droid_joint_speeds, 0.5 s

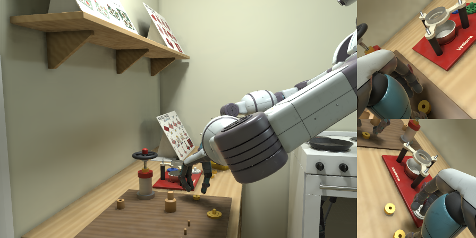R joints 69 66 -70 101 85 -43 -20, 662 -324 91, 0 0 -100, 67 74 0, 44, tips 22 26 153, 34 90 155, 9 91 154. L joints 73 41 -84 115 26 -71 72, 625 42 58, 0 0 -100, -99 17 0, 37, tips 21 -29 153, 33 -87 154, 9 -87 154. Torso joints 526. Base. Camera 281 1089 457, 37 -92 -12, -93 -37 -1

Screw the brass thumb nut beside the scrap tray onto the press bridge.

[-0.10, -0.01, -0.01, -0.05, -0.01, 0.10, -0.07, 0.69, 0.000, 0.010, -0.002, 0.000, -0.005, -0.001, 0.001, -0.004, -0.001, -0.03, -0.02, 0.00, -0.02, -0.04, -0.03, 0.06, 0.69, 0.000, 0.000, 0.000, 0.000, 0.000, 0.000, 0.000, 0.000, 0.000, 0.000, 0.000, 0.000, 0.000]
